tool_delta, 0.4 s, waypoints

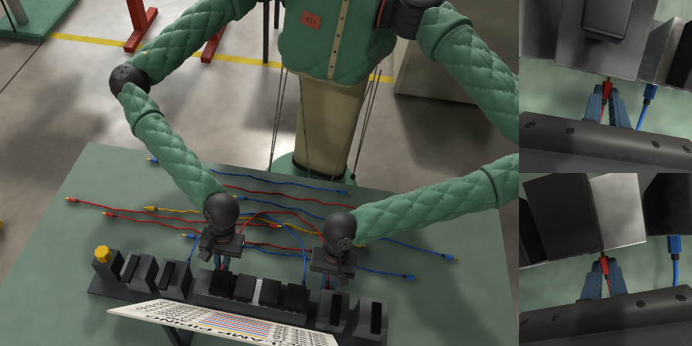R -100 1075 500, -5 97 -25, -98 1 20, 12. L 182 1075 446, -4 97 -24, -98 1 21, 12. Base. Camera 1991, 0 79 61, 100 0 0

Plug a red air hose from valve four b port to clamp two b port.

R501500499500500500488 L501500500500501499488 B500500500
